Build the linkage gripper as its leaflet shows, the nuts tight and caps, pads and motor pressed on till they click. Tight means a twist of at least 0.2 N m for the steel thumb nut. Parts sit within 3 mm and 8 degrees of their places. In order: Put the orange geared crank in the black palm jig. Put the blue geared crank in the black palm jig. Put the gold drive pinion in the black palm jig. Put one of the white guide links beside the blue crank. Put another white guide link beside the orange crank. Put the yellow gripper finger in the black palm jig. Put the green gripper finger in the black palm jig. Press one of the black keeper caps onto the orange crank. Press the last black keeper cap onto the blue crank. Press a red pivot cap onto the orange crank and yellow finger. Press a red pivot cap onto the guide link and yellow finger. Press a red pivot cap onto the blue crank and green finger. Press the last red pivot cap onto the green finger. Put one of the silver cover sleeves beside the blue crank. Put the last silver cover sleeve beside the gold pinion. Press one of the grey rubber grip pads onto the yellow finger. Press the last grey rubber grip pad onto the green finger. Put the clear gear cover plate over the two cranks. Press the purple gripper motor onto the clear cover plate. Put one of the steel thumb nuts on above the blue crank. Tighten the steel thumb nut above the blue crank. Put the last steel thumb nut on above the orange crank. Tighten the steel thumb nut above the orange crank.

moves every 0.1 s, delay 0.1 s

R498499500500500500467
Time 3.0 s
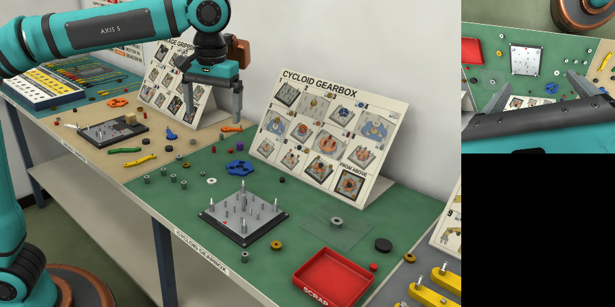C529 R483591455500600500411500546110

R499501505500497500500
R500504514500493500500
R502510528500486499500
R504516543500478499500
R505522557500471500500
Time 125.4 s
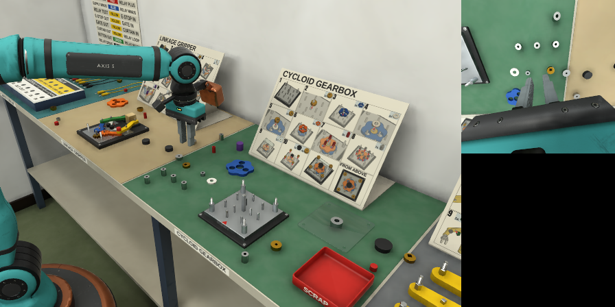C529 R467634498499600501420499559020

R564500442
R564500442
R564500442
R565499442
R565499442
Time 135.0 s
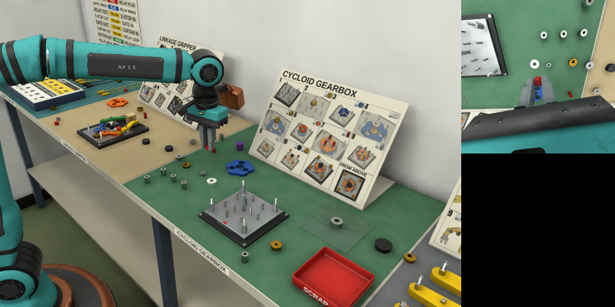C529 R473633500500600499419501559015

R438498557
R438498557
R438498557
R438498558
R438498558
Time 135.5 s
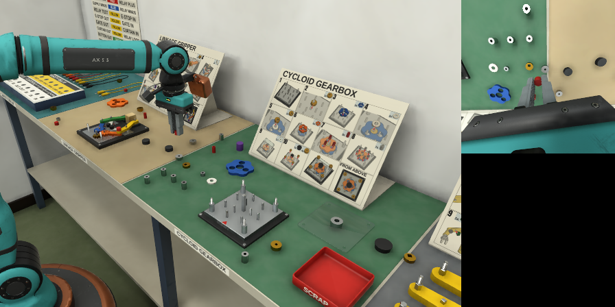C529 R448633523501600499419501559015

R438498558
R438498557
R438498557
R439499557
R441499555
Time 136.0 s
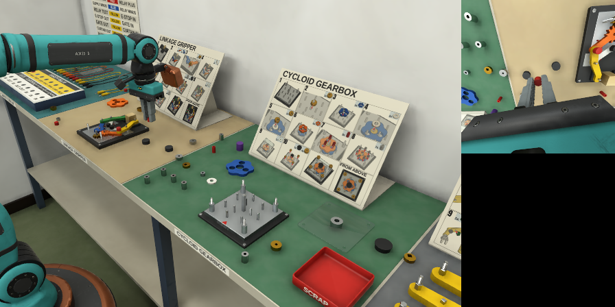C529 R423633547501600499419501559015

R445500552
R451504546
R457510540
R466518532
R475523524
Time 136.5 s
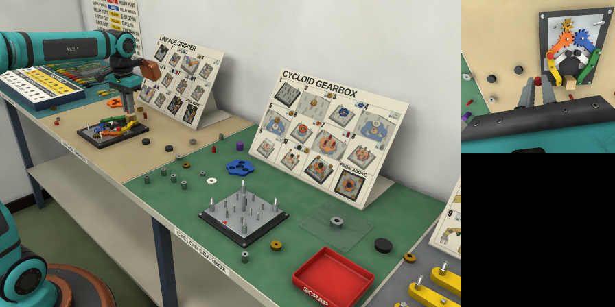C529 R403636566500600500419501559015

R485525515
R492524508
R497519503
R499513500
R500508500
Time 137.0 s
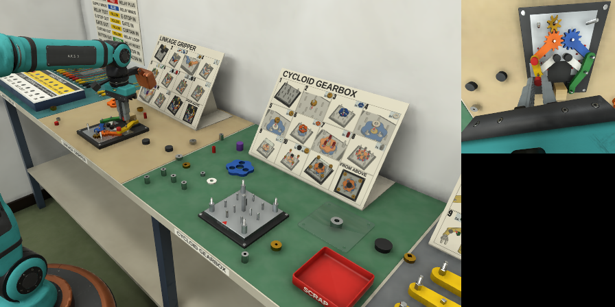C529 R399646570500600500419500559015

R500505499
R500503500
R499502499
hold
hold
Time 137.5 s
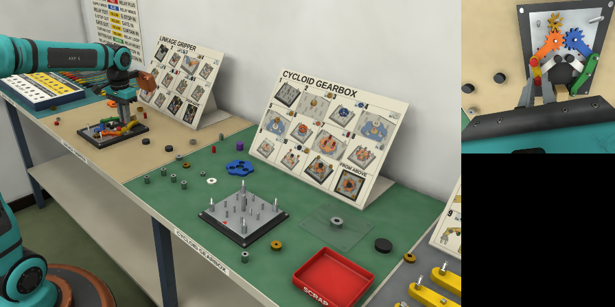C529 R399648570500600500419500559015

hold
hold
hold
R500499499
R501500499
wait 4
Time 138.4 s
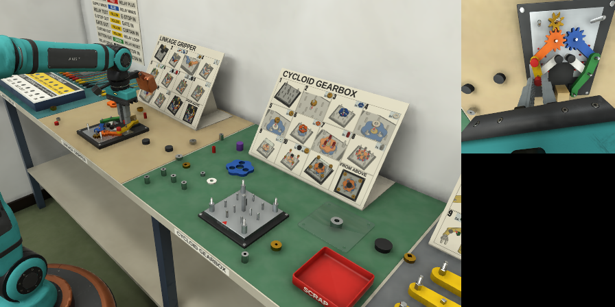C529 R400648570500600500419500559015

R499500499
R499502499
R499504499
R500505499
R500506500
R500506500
R499506499
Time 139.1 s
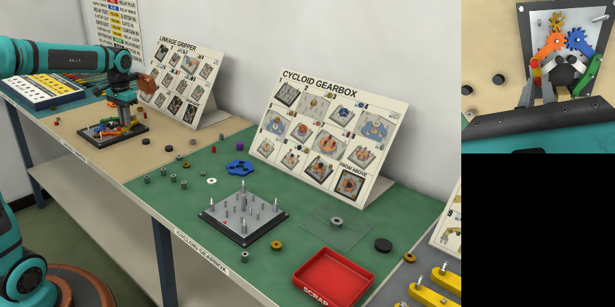C529 R400650570500600500419500559015

R499506499
R499505499
R500504499
hold
R500504499
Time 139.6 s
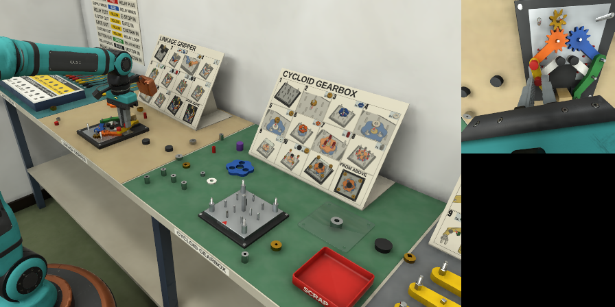C529 R400652570500600500419500559015

R500502499
R500500499
R500499499
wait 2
R500499499500500500514
R500499499500500500505
hold
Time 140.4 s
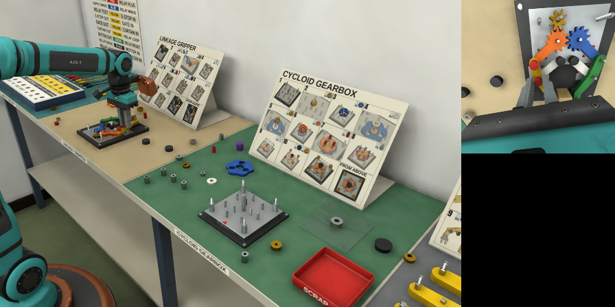C529 R400652570500600500419500559022

R499498499
R499497499
R499492499
R498485500
R489478503
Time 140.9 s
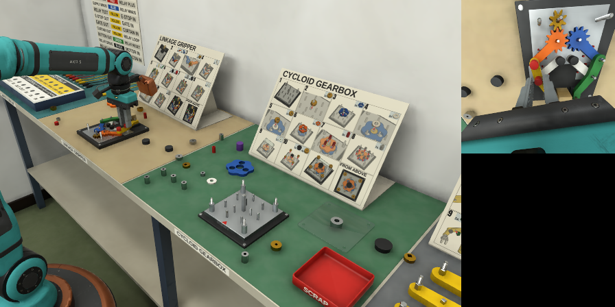C529 R399650570500600500419500559020

R476475506
R456479512
R439486517
R427493521
R421497523
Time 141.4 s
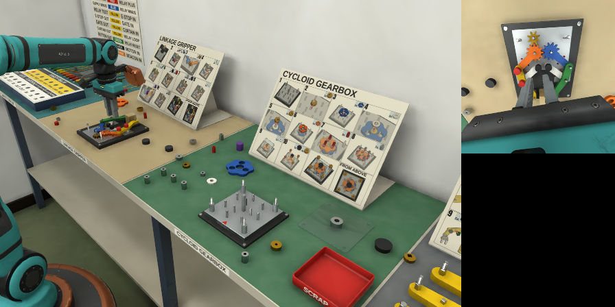C529 R382643576500600500419500559020

R419498523
R419499523
R422499522
R427500520
R434500518
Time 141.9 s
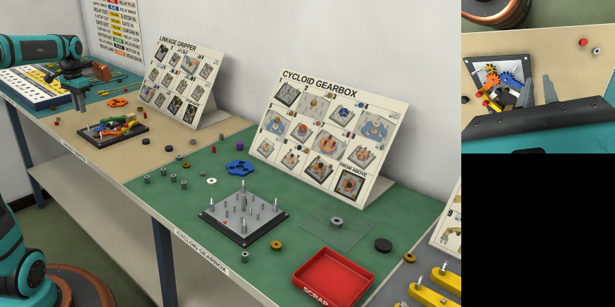C529 R350643586501600500419501559020

R440501517
R448503515
R456506513
R468510509
R478514505
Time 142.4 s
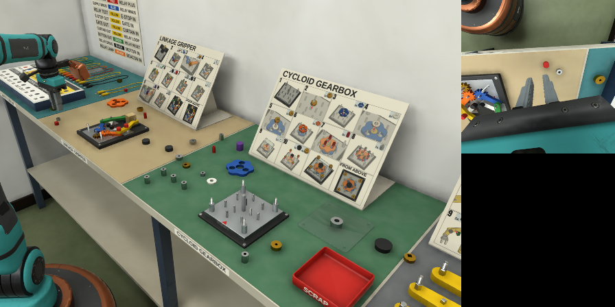C529 R329645592501600500419500559020

R488514502
R495512500
R499507499
R500504499
hold
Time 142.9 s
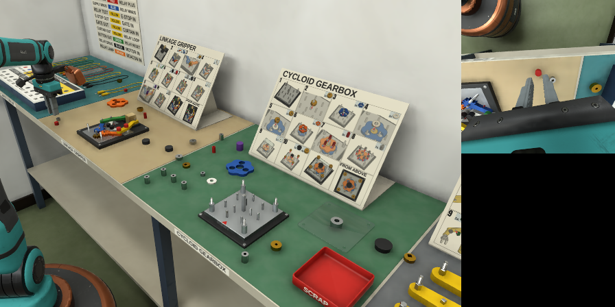C529 R326650593500600500419500559020

R500500499
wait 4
R501499499
hold
hold
R501505498500500500509
R501512498
R500520499
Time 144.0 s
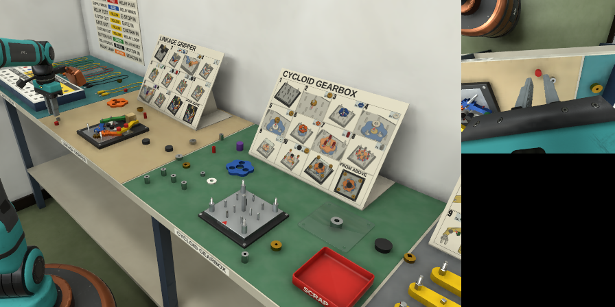C529 R326651593500600500419500559029

R500523499
R500520499
R500515499
R500509499
R500504499
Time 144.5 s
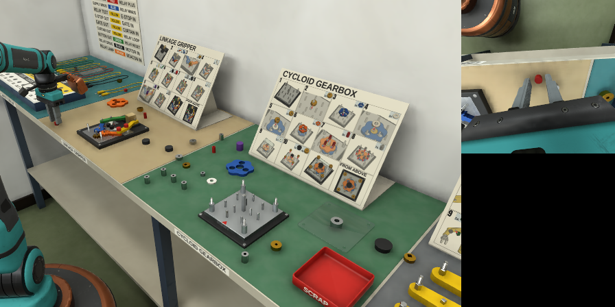C529 R326659593500600500419500559029

hold
hold
R501499499
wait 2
R500499499500500500471
hold
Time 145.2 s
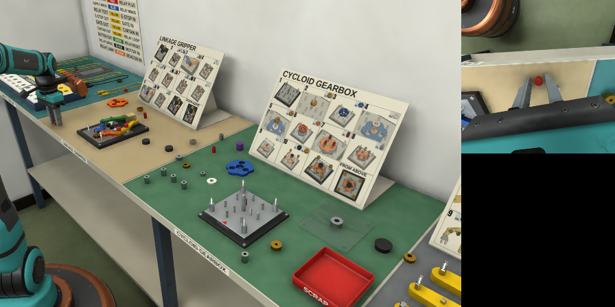C529 R326660593500600500419500559025

hold
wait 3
R500494499
R500487499
R500480498
R501476498
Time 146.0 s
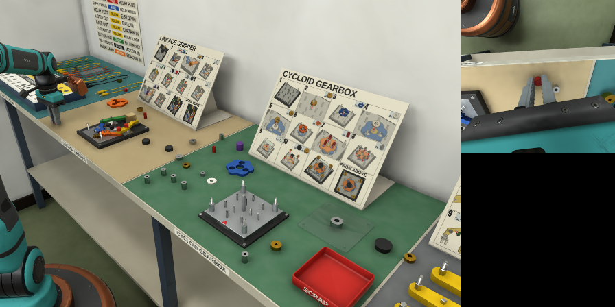C529 R326658593500600500419500559015

R501477498
R501482499
R500488499
R500494499
hold
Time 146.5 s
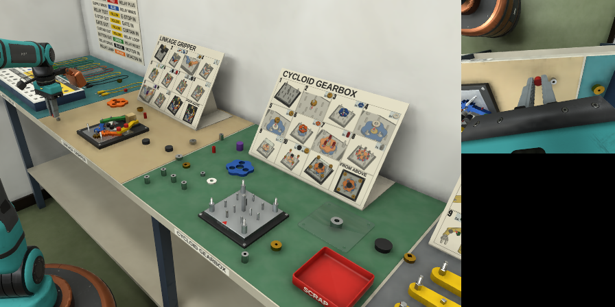C529 R326651593500600500419500559015

hold
hold
R503490498
R508483498
R521476496
R536476493
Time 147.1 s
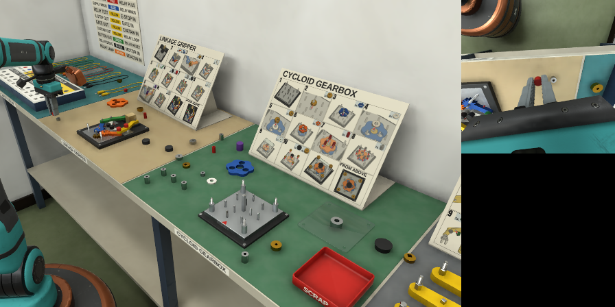C529 R327648593500600500419500559015

R552481490
R563488489
R566494489
R564497489
R559499489
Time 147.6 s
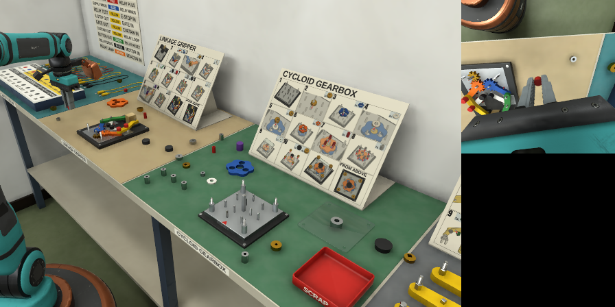C529 R349642589499600500420499559015

R553500490
R546502492
R539503493
R529506494
R521509495
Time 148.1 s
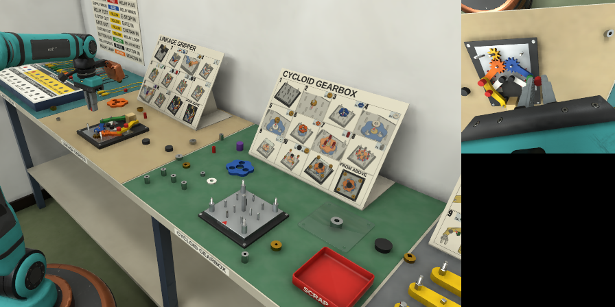C529 R370643586499600500420500559015

R511510497
R505509499
R501507499
R500505499
R500503499
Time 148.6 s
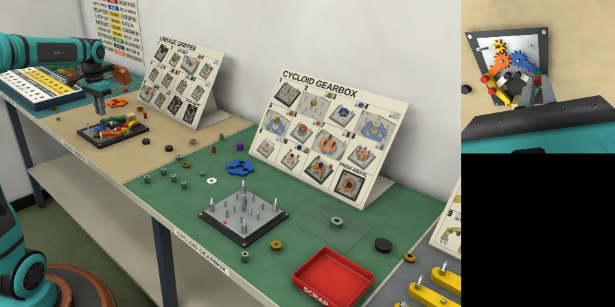C529 R374647585500600500419500559015

R500502499
hold
hold
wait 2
R499501500
R499503500
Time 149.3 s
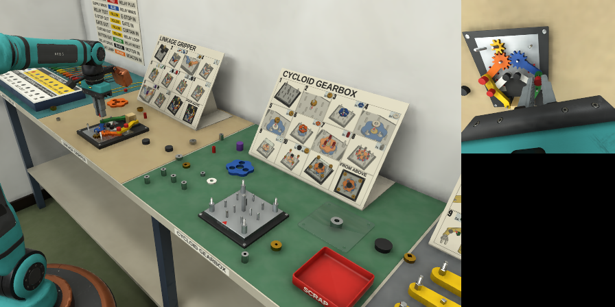C529 R374648585500600500419500559015

R499506500
R500506499
R500506499
R500506499
R500506499
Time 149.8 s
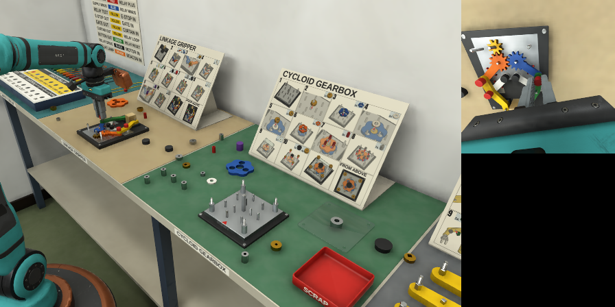C529 R373650585500600500419500559015

R500506499
R500504499
R500503499
R500504499
R500503499
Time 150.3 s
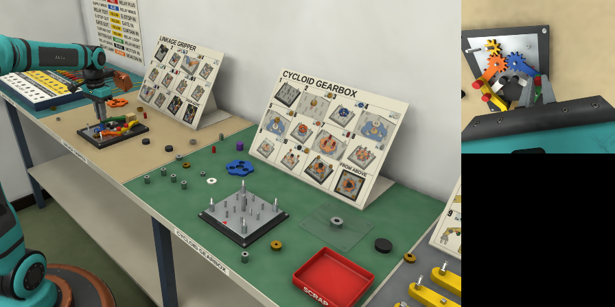C529 R373652585500600500419500559015

R500500499
R500498499
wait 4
R500498499500500500515
R500498499500500500505
hold
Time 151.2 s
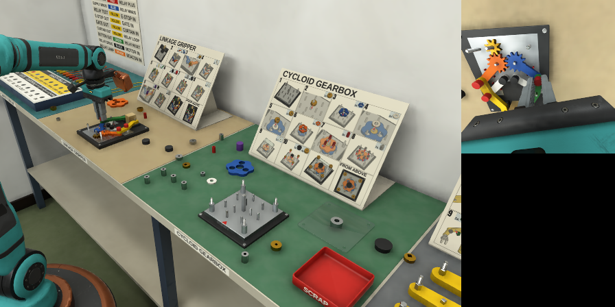C529 R374652585500600500419500559024

hold
R500496499
R500489499
R499481504
R497476515
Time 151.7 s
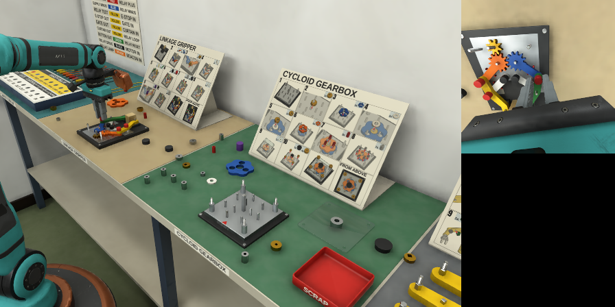C529 R374649585500600500419500559020

R494477531501501500500
R491483550500503500500
R488489564500504500500
R486495574500504500500
R485498577500504500500
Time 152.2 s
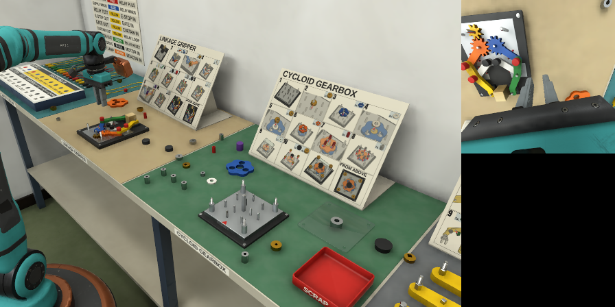C529 R370643605500600500422500562020

R486499578501504500500
R486499578501504500500
R488499578501504500500
R490499578501504500500
R496499578501504500500
